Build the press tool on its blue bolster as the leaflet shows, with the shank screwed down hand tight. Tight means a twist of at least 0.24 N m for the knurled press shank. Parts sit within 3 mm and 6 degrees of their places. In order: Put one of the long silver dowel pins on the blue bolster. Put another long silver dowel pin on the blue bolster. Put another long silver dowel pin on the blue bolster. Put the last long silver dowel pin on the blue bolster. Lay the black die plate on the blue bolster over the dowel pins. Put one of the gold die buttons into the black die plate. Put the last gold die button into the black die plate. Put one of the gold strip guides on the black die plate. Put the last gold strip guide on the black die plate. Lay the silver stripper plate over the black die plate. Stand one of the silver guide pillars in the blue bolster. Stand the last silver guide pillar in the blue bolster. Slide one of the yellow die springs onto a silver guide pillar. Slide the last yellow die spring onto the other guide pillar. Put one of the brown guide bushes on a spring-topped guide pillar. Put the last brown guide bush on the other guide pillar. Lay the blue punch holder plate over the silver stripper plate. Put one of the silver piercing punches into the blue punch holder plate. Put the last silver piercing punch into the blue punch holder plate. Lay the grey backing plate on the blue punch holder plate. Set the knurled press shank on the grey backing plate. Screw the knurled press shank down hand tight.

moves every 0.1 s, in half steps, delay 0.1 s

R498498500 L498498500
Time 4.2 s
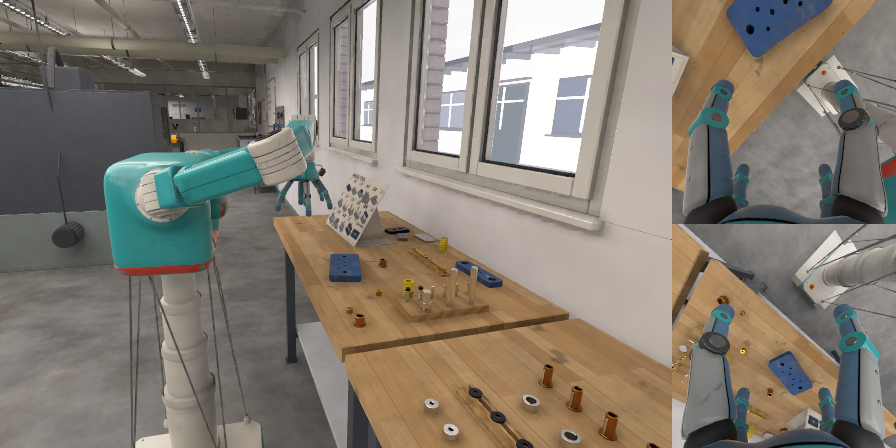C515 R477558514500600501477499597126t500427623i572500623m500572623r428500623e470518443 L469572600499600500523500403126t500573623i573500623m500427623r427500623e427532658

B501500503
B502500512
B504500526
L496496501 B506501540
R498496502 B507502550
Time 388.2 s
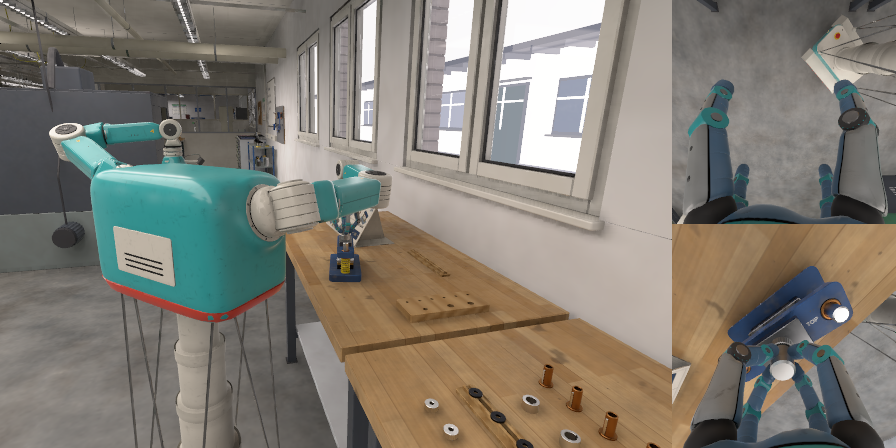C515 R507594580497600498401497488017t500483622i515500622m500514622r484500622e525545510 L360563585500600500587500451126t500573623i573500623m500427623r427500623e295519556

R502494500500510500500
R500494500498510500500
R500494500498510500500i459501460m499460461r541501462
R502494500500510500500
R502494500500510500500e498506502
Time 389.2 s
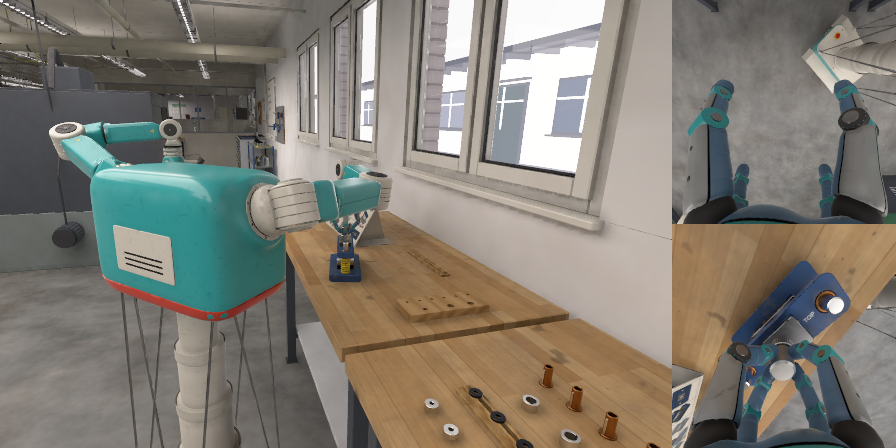C515 R507594580497600499400497500017t500483622i514500622m500514622r484500622e525546510 L360563585500600500587500451126t500573623i573500623m500427623r427500623e295518556

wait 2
Ri460501461m499461462r540501463
R500496500500508500500t500527481i464501470m498465471r535501472
R500496500498514500500t500524484i468501476m498469476r532501477
R500496498498518500500t500527480i464501470m498465471r535501472
R500496498500518500500t500530477i461501465m498462466r538501467
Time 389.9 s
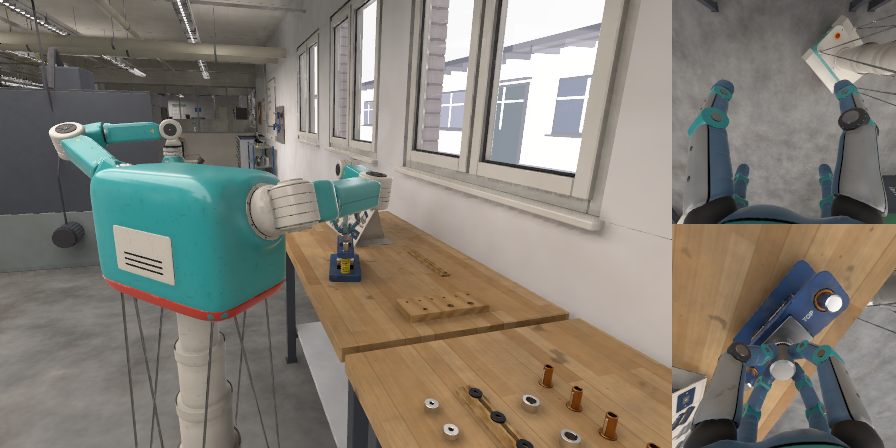C515 R507594580498600498400498508018t500483622i515500622m500514622r483500622e525546510 L360563585500600500587500451126t500573623i573500623m500427623r427500623e295518556

Rt500533474i459501460m499460461r541501462
Ri459501460m499460461r541501462
Ri459501460m499460461r541501462
Ri459501460m499460461r541501463
Ri459501460m498460461r541501463
Ri459501460m498460461r541501463
R500498500i459501460m498460461r541501463
R502498500i459501460m498460461r541501463
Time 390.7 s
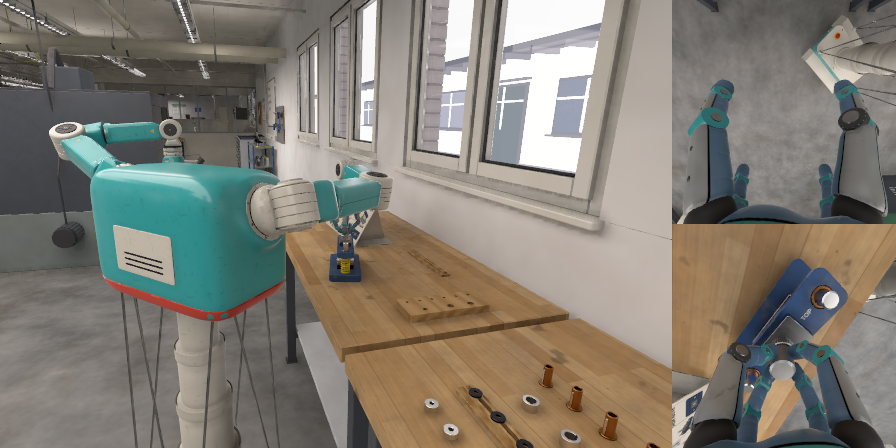C515 R507594580498600499401498512017t500483622i514500622m500514622r484500622e525546510 L360563585500600500587500451126t500573623i573500623m500427623r427500623e295518556

Ri459501460m498460461r541501462
Ri459501460m498460461r541501462
Ri459501460m498460461r541501462
Ri459501460m498460461r541501463
R500498500498506500500i459501460m498460461r541501463
R500498500498512500500i459501460m498460461r541501462
R500498500500516500500i459501460m498460461r541501463
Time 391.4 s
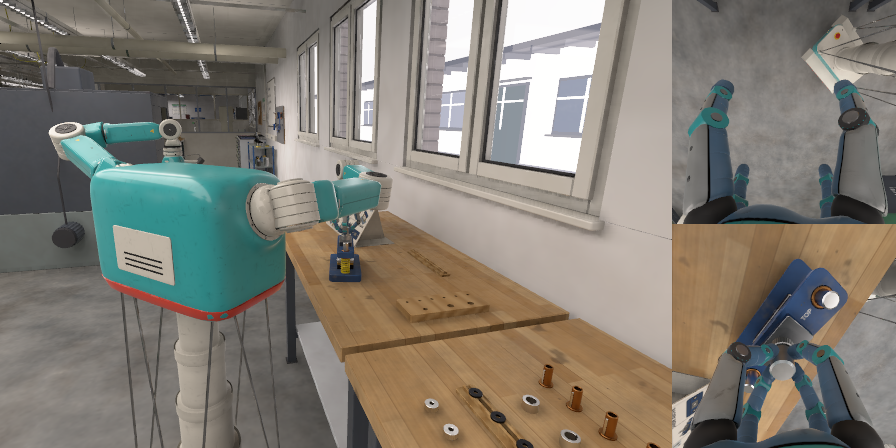C515 R507594580498600498401498515017t500483622i514500622m500514622r484500622e525546510 L360563585500600500587500451126t500573623i573500623m500427623r427500623e295518556

R502498498500518500500i459501460m498460461r541501463
R502498498500520500500i459501460m498460461r540501463
R500498500498520500500i459501460m498460461r541501463
R500498500498518500500i459501460m498460461r540501463
R500498498500518500500i459501460m498460461r540501463
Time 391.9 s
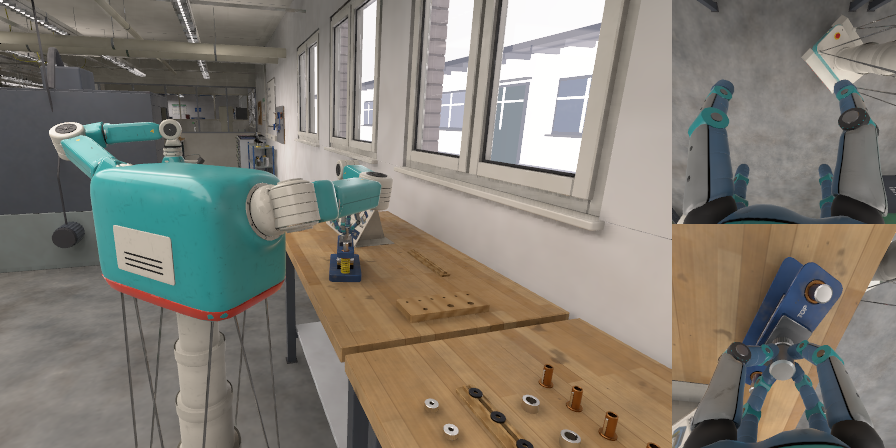C515 R508594580498600498405498530018t500483622i515500622m500514622r484500622e525546510 L360563585500600500587500451126t500573623i573500623m500427623r427500623e295518556

R500498498500516500500i459501460m498460461r541501463
Rt499532474i459501460m498460461r541501463
Rt499532474i459501459m498460460r541501462
Rt499532474i459501459m498460460r541501462
Ri459501459m498460460r541502462
Rt500518490i474501484m499475484r525501485
Rt500499500i499500500m500499500r501500500
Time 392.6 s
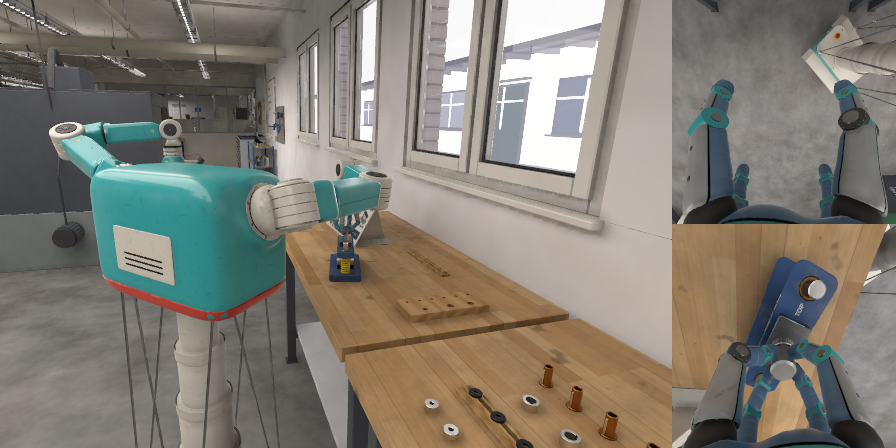C515 R508594580497600499406498535018t500484622i515500623m500515622r484500622e525546510 L360563585500600500587500451126t500573623i573500623m500427623r427500623e295518556

Rt500498500i501500500m500501500r499500500
Rt500497500i502500500m500502500r498500500
Ri502500499m500501499r498500499
Rt500498500
Rt500501500m500500499r499500500
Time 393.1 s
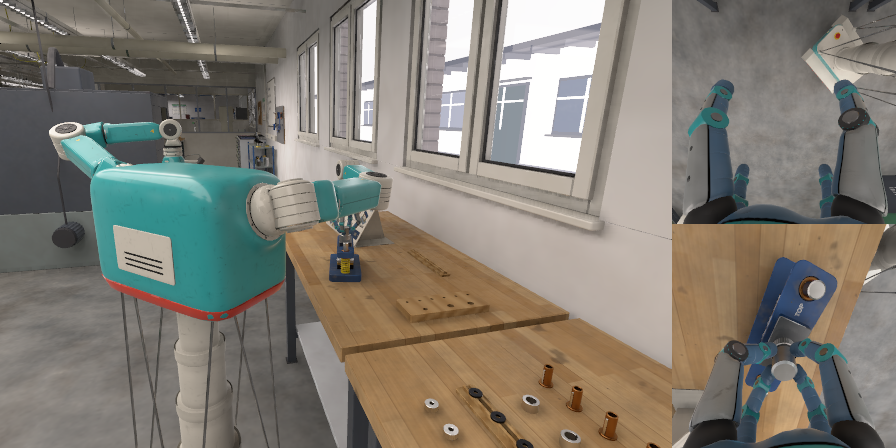C515 R508594580497600498407498536024t500481622i519500623m500519622r480500622e525546510 L360563585500600500587500451126t500573623i573500623m500427623r427500623e295518556

Rt500501500
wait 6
R498476500
R500452498
R510436490
R522430477t500496500i505500500m500505500r497500500
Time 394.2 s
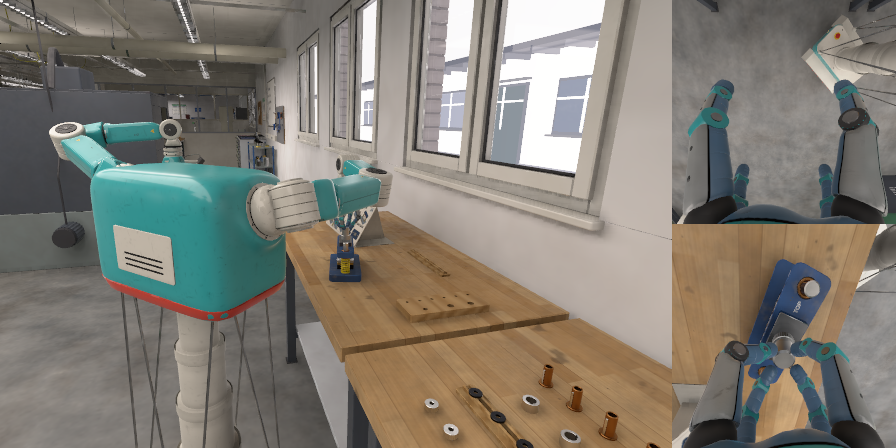C515 R508586579497600498407498536024t500481622i519500623m500519622r480500622e526542510 L360563586500600500587500451126t500573623i573500623m500427623r427500623e295518556

R540444458t500487501i515500501m500514501r488500501
R557460441t500479501i522500500m500522501r480500501
R564468434t500482501i518500500r482500501
R564468434e554476434
R557472439i505500500e545474437
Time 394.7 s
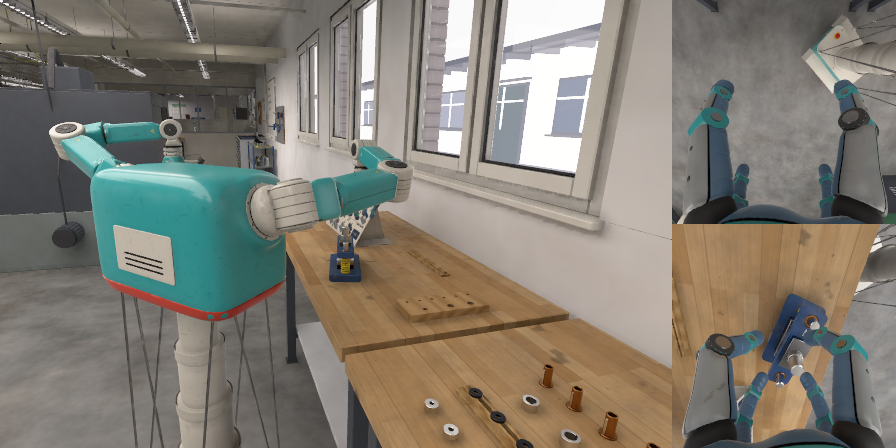C515 R523575565498600499407498536066t500460623i540500623m500539623r461500623e539536496 L361563585500600499587500451126t500573623i573500623m500427623r427500623e295518556

R552474444
R545480453t500499500
R537480462r499500500e518482465
R527484472e511478471
R518488481e507486481
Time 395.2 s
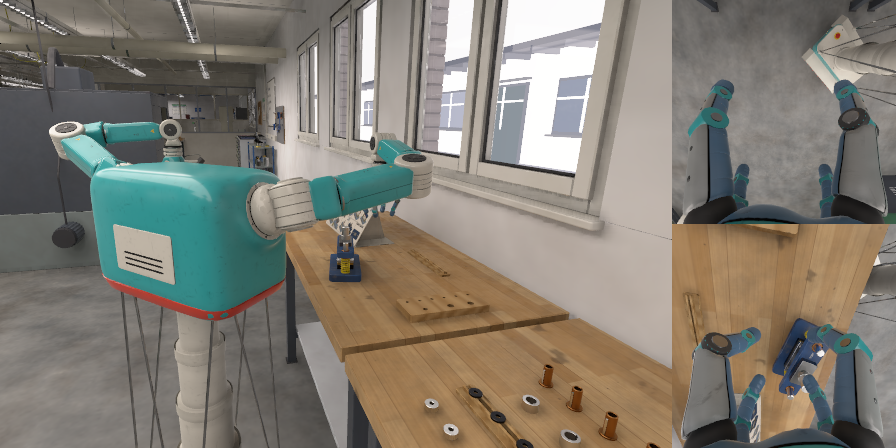C515 R535570553498600498407498536069t500458623i541500623m500541623r459500623e546531483 L360563585500600500587500451126t500573623i573500623m500427623r427500623e295519556

R510492490e504490490
Re503500496
hold
hold
R498498498
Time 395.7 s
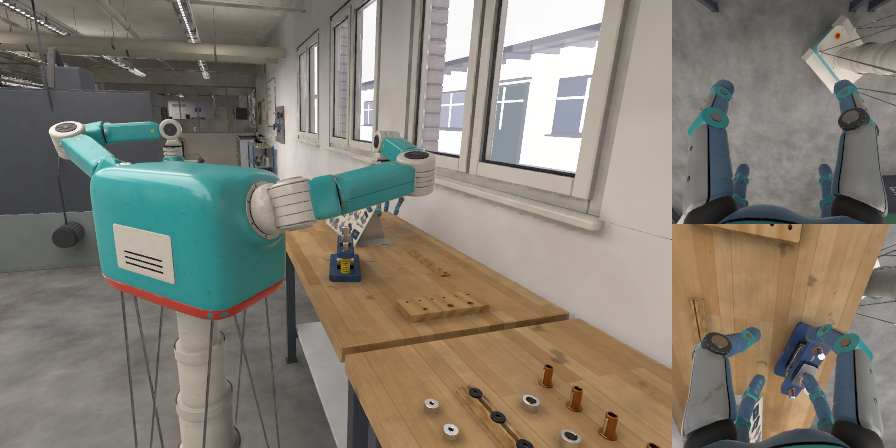C515 R536569552498600498407498536069t500458623i541500623m500541623r459500623e547530482 L360563585500600500587500451126t500573623i573500623m500427623r427500623e295518556

hold
hold
hold
hold
hold
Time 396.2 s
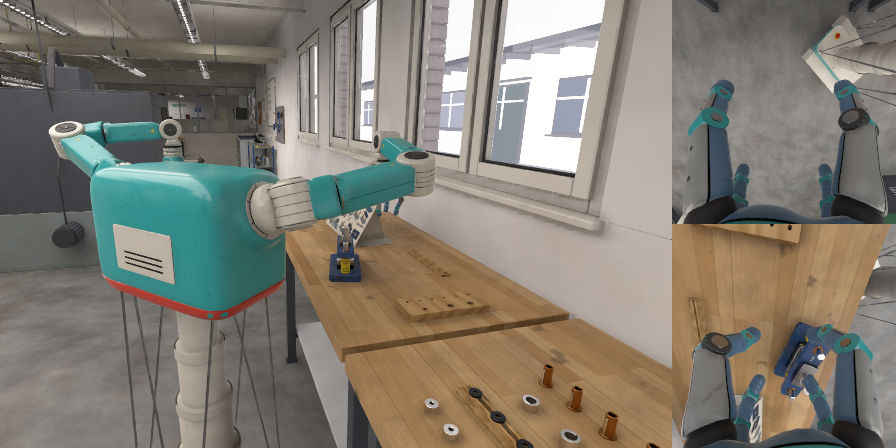C515 R536569552498600498407498536069t500458623i541500623m500541623r459500623e547530482 L360563585500600500587500451126t500573623i573500623m500427623r427500623e295518556

hold
hold
hold
hold
hold
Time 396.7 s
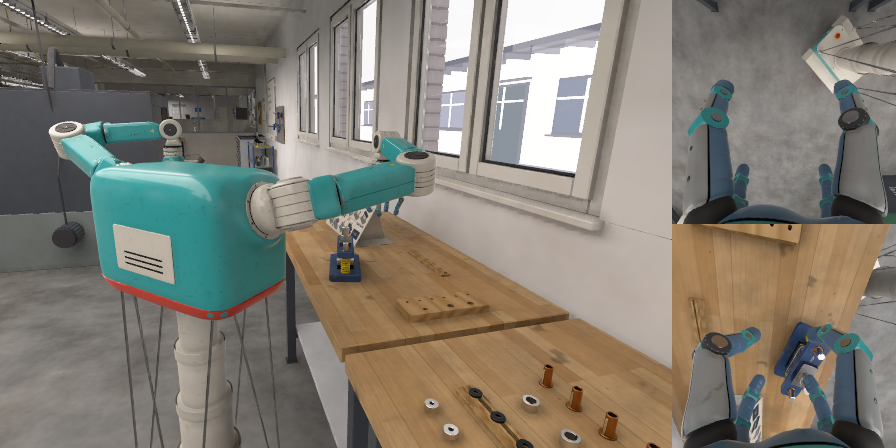C515 R536569552498600498407498536069t500458623i541500623m500541623r459500623e547530482 L360563585500600500587500451126t500573623i573500623m500427623r427500623e295518556

done
